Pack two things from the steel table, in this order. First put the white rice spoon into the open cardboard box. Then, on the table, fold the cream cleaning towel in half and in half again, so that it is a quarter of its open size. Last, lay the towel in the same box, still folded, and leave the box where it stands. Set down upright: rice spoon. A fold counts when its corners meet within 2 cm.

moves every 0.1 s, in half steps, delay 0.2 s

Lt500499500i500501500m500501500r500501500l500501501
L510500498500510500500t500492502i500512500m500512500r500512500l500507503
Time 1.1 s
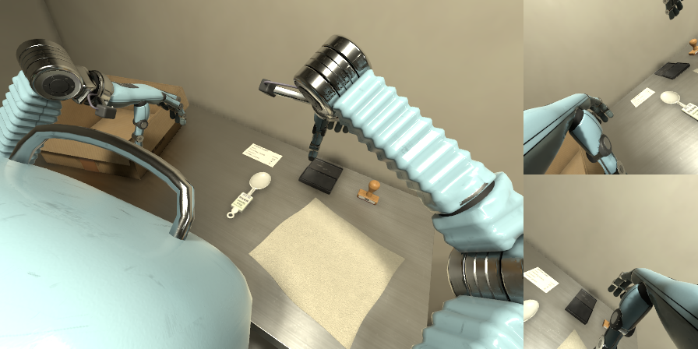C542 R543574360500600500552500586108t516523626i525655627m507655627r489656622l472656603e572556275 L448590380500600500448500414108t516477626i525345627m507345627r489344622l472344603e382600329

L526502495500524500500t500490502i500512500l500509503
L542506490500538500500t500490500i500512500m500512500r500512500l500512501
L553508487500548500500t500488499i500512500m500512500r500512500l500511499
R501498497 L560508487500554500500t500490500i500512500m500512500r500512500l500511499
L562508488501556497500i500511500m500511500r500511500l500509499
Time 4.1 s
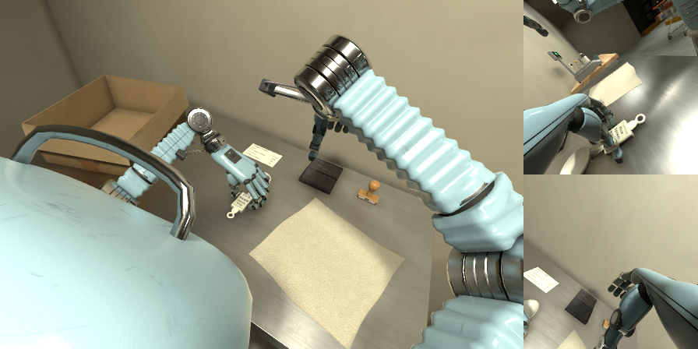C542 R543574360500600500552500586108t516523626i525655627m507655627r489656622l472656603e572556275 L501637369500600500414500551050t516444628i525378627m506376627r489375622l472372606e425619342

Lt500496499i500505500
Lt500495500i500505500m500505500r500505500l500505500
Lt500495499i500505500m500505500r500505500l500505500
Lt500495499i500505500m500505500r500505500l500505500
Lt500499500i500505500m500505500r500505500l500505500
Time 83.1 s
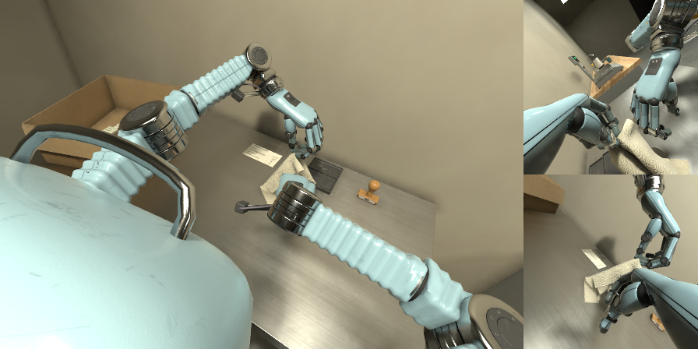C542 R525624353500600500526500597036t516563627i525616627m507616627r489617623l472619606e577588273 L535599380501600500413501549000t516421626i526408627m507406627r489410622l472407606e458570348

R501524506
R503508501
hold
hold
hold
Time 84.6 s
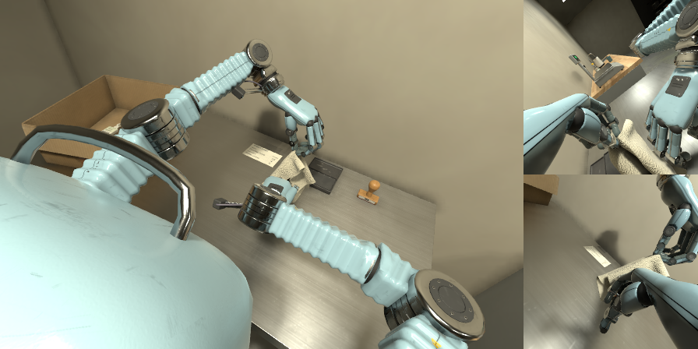C542 R519631358500600500533500594036t516563627i525616627m507616627r489617623l472619606e571593280 L535597381500600500412500548000t516421626i526408627m507406627r489410622l472407606e459569348

hold
R501508522498504501500
R503516542495508502500
R502520549493508503500
R503520542495508502500
R502518523
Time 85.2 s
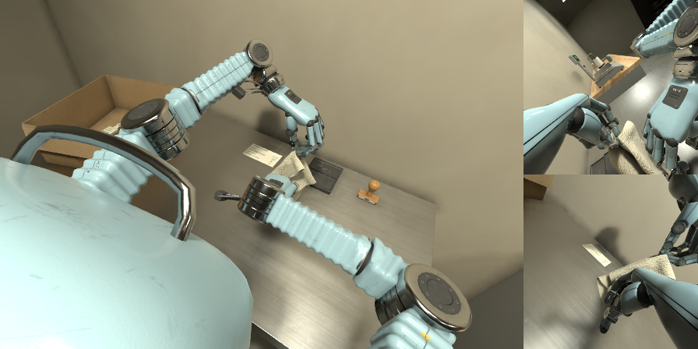C542 R520634364499600497537503593036t516563627i525616627m507616627r489617623l472619606e568593282 L536597381500600500412500548000t516421626i526408627m507406627r489410622l472407606e459569348

R498514505 L499502498
R492508486 L499516498
R487502471 L499530498
R482502460i500500501 L500540500499500498500
R480502454e505500496 L500544500e487522506
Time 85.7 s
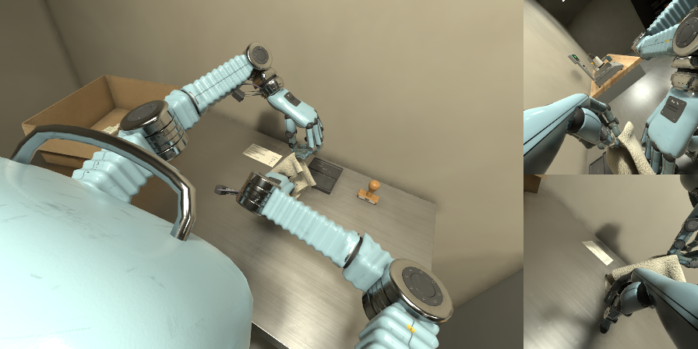C542 R519637366498600496539505592036t516563627i525616627m507616627r489617623l472619606e564595285 L535600380500600500412500548000t516421626i526408627m507406627r489410622l472407606e458570348

R477502453 L499546498e485520506
R477504453 L499546498
R481502456 L500544500
R483500462497500499500 L500538500
R492492482499500498500i499499500 L500522500
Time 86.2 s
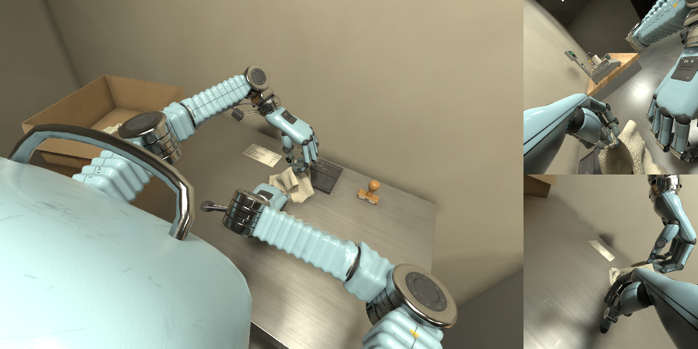C542 R513637355498600497539504592037t516563627i525617627m507616627r489617623l472619606e566596284 L535612380500600500412500548000t516421626i526408627m507406627r489410622l472407606e455577350

R502482504503500497500 L500506500
R509476520505500498500
R511480526505500498500 L499500498
R508488518i501500500
hold
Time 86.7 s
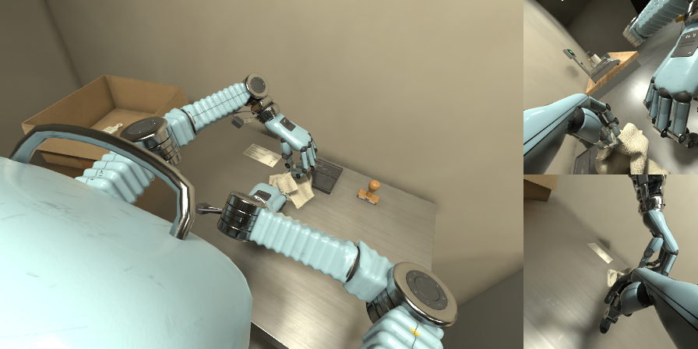C542 R513633354500600499539501592036t516563627i524616628m507616627r489617623l472619606e566595284 L536616380500600500412500548000t516421626i526408627m507406627r489410622l472407606e454580350

R500498500
hold
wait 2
R518490481500492500500 L498478496500494500500
R540482463500482500500e560482448 L495454493500488500500
R557472446501472502500e583474416 L494438492500486500500
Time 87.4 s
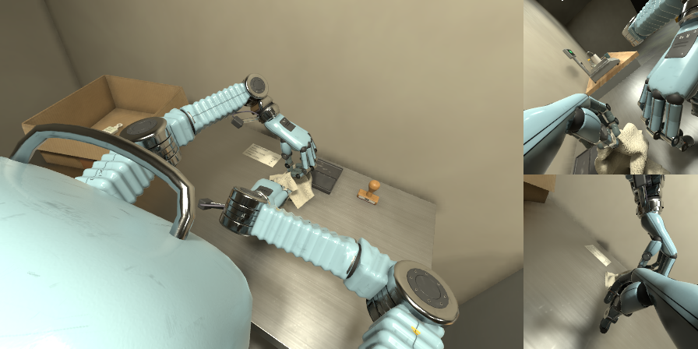C542 R515632355500600500537500593036t516563627i525616628m507616627r489617623l472619606e568594282 L535615381500600500412500547000t516421626i526408627m507406627r489410622l472407606e453579350

R569468437500466500500e591470388 L494434492500484500500
R576468434500464500500e586466366 L494432492500482500500
R579470435498464501500 L493430490500482500500
R583474435498466501500 L491432489500480500500
R586478438498468501500 L490434487499476498500
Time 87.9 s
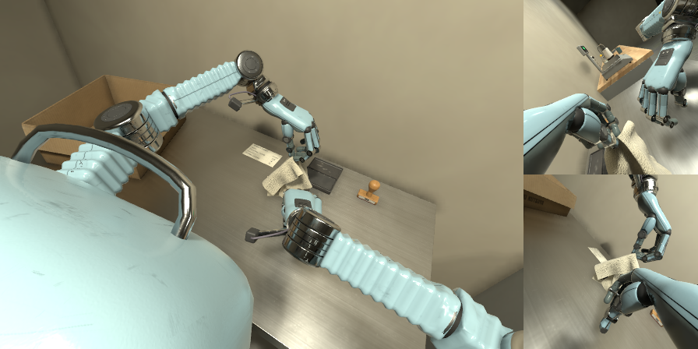C542 R532624340500600501511499599036t516563627i525616628m507616627r489617623l472619606e586588260 L534599379500600500406500534000t516421626i526408627m507406627r489410622l472407606e444573352

R585480441498468501500 L485436480499470498500e443462494
R586482443500468500500 L480438474499466498500
R591482443500468500500 L477450468500464500500
R593484444501468502500 L477462468500462500500
R592482446501470502500 L477470467499460498500
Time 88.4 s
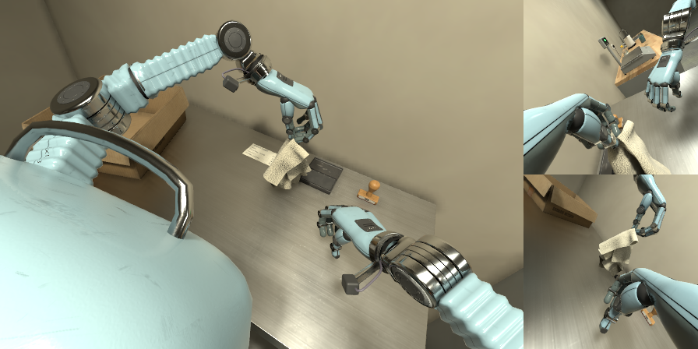C542 R555619324501600500479501598036t516563627i525616628m507616627r489617623l472619606e594574221 L530582373500600500400500507000t515421626i526408627m507406627r489410622l472407606e431563350

R592482446500470500500 L476472465497460499500
R590482445498468501500 L475474463498460501500
R591484445498468501500 L478476464498460501500
R590484445500468500500 L478478464498460501500e480460478
R587484444500468500500 L476476465500460500500
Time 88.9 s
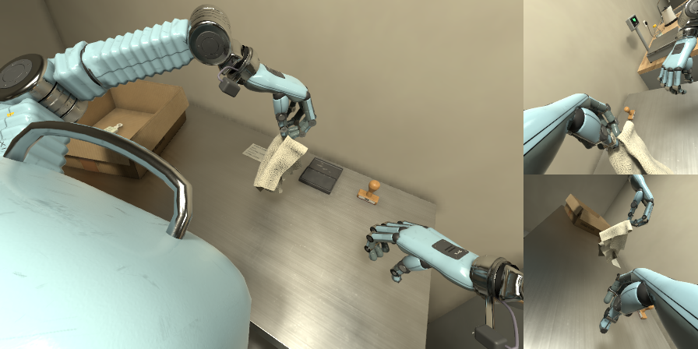C542 R579615309500600500451500587036t516563627i525616628m507616627r489617623l472619606e591569205 L524574364500600500405500469000t515420626i526408627m507406627r489410622l472407606e417553346

R585486445498468501500e508514527 L476476465500460500500
R580488449497470499500e511514539 L478476466498462501500
R564490461497476499500 L483482472498468501500
R544492472497484499500 L487488480498478501500
R522496486497492499500 L493494490498488501500
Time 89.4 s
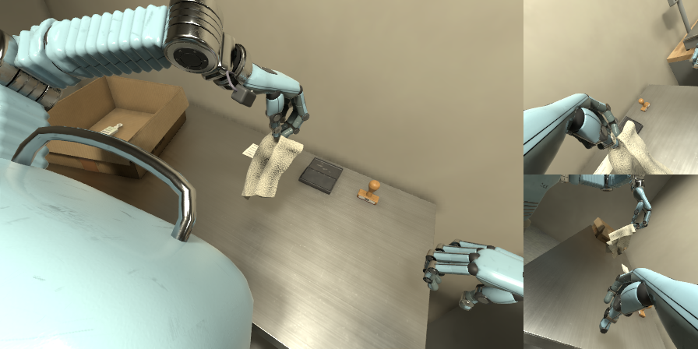C542 R602611295500600501429499570036t516563627i525616628m507616627r489617623l472619606e592572209 L517568355501600500423501436000t515420626i525408627m507406627r489410622l472407606e414544341

R507500495 L497498497
hold
hold
L500498500501500502500
hold
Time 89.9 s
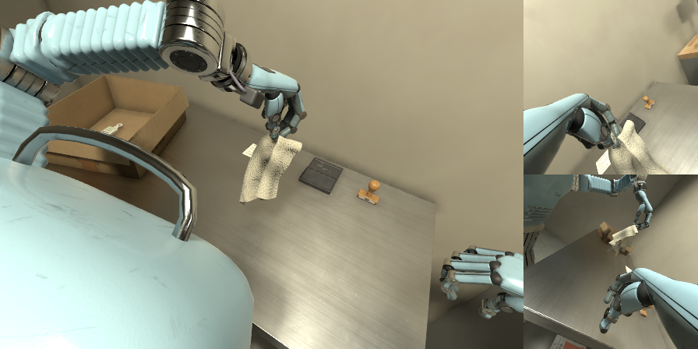C542 R607610292500600501425500566036t516563627i525616628m507616627r489617623l472619606e593574213 L516567353501600500428500431000t515420626i525408627m507406627r489410622l472407606e416541340

hold
hold
hold
hold
hold
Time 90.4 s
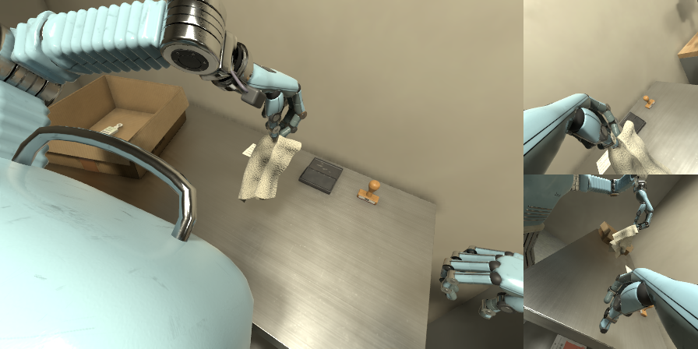C542 R606610292500600500425500566036t516563627i525616628m507616627r489617623l472619606e593574213 L516567353500600500428500430000t515420626i525408627m507406627r489410622l472407606e416541340

hold
hold
hold
hold
hold
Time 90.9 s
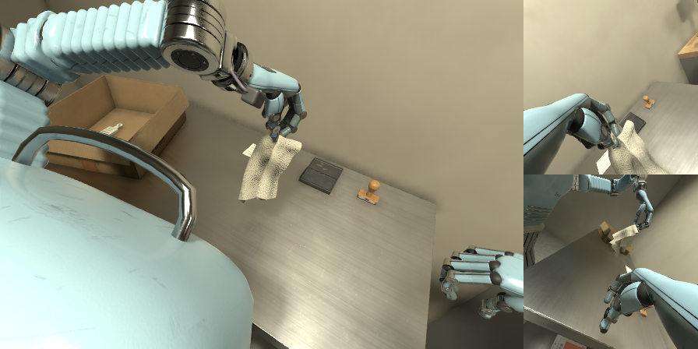C542 R606610292500600500425500566036t516563627i525616628m507616627r489617623l472619606e593574213 L516567353500600500428500431000t515420626i525408627m507406627r489410622l472407606e416541340

hold
hold
hold
hold
hold
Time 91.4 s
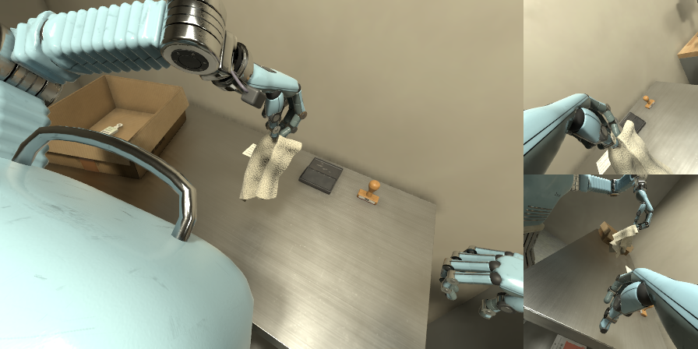C542 R606610292500600500425500566036t516563627i525616628m507616627r489617623l472619606e593574213 L516567353500600500428500431000t515420626i525408627m507406627r489410622l472407606e416541340

hold
hold
hold
L512522493500502500500
L526544484500504500500
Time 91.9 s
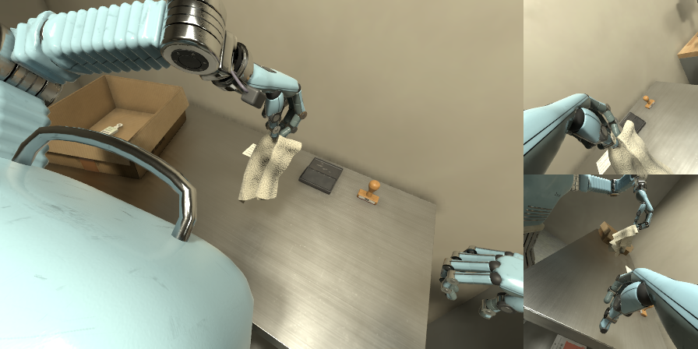C542 R606610292500600500425500566036t516563627i525616628m507616627r489617623l472619606e593574213 L516567353500600500428500431000t515420626i525408627m507406627r489410622l472407606e416541340

L535556480500504500500
L537558479500504500500
L538562477500504500500e532512514
L540564476499504498500e539514514
L542564477499504498500e541518515
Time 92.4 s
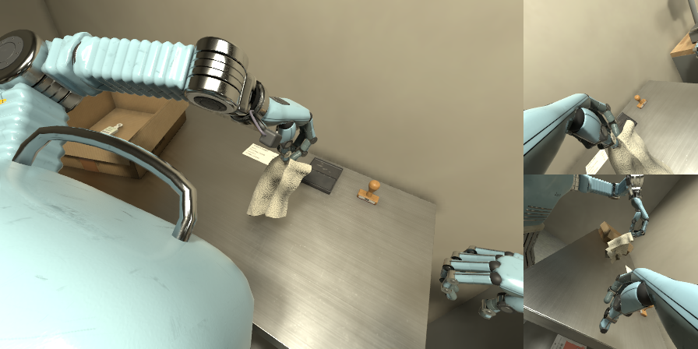C542 R606610292500600500425500566036t516563627i525616628m507616627r489617623l472619606e593574213 L524580349500600500426500433000t515420626i525408627m507406627r489410622l472407606e422544343

L542566477500506500500
L542566475500506500500
L542566475500504500500
L543566474499504498500
L544564476499506498500
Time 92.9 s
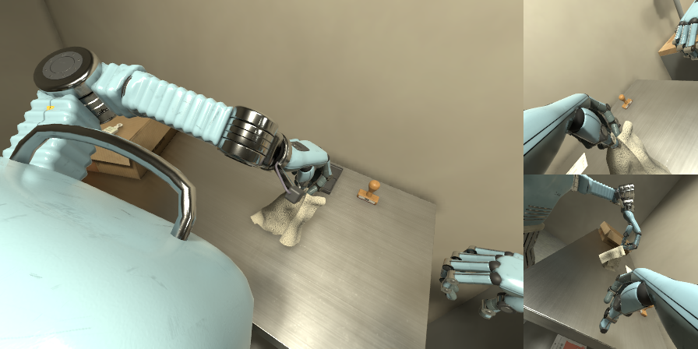C542 R606610292500600500425500566036t516563627i525616628m507616627r489617623l472619606e593574213 L536598342500600500423500436000t515420626i525408627m507406627r489410622l472407606e434550347

L544562476500506500500
L543558474502506499500
L543554474501506497500e551526497
L544550476499506498500e549528496
L546544475500506500500e551528493
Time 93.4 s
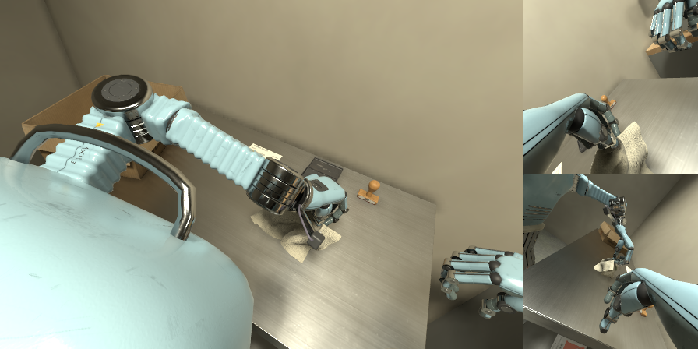C542 R606610292500600500425500566036t516563627i525616628m507616627r489617623l472619606e593574213 L548615335500600500420500440000t515420626i525408627m507406627r489410622l472407606e449560349

L546542475500508500500
L545538474501508497500
L543538474499506498500
R498498501 L539532479500506500500
L531526482502506499500
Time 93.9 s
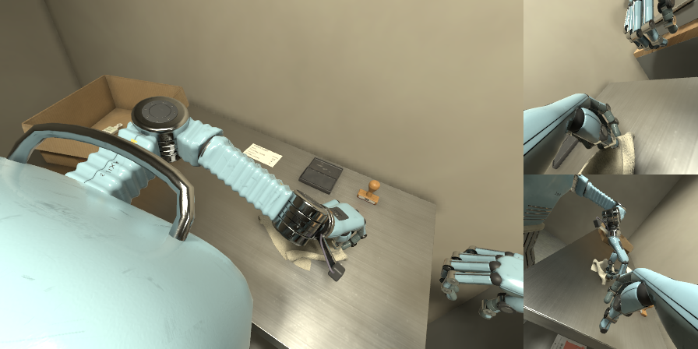C542 R606610292500600500425500566036t516563627i525616628m507616627r489617623l472619606e593574213 L561627328500600500416500446000t515420626i525408627m507406627r489410622l472407606e463567347

L518514490
L505504498
hold
hold
R500500500
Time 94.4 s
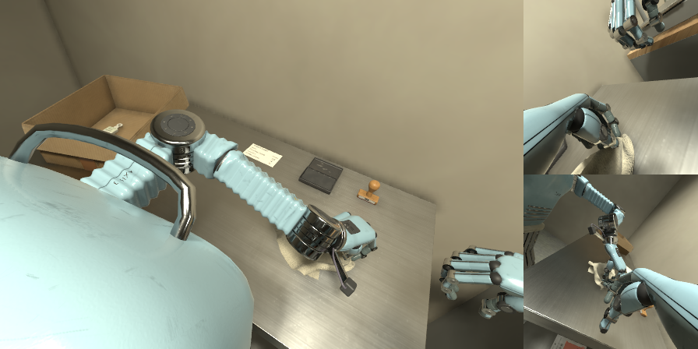C542 R606610292500600500425500566036t516563627i525616628m507616627r489617623l472619606e593574213 L567632325500600501414500448000t515420626i525408627m507406627r489410622l472407606e470572344

hold
Lr500499500
Lt501498499i499498500m500497500r500494500l500495500
Lt501504500i500491500m500491500r500489500l500489500
Lt500509501i500488500m500489500r500486500l499487500
Lt500507501i500490500l500490500
Ll501495500
L498492501t500504502i500490500m499490500r500490500l501489500
